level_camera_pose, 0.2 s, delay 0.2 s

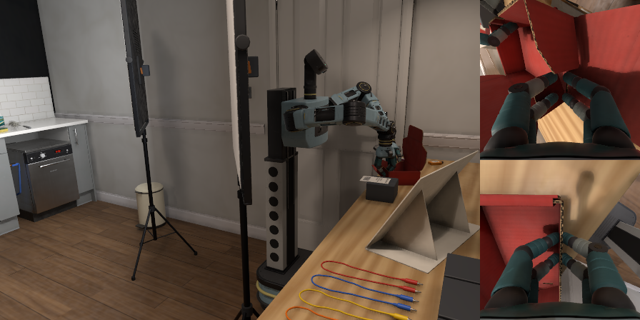R 678 528 1691, 4 100 0, -100 4 8, 0, tips 19 -6 130, 19 7 130, -19 6 130, -19 -6 130. L 787 539 1834, -6 68 -73, 5 73 68, 7, tips 18 12 131, 19 -11 131, -19 -10 130, -19 11 131. Base. Camera 1392, -1 25 97, 100 4 0
R670632673504600500400504508000t500500500i500500500m500500500r500500500 L697635708494568427505573568007t500500500i500500500m500500500r500500500 B500500500

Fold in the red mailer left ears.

R669632673504600500400504507000t500522487i500463470m500465472r500534473 L697635718494568427505573568008i500499501m500495502
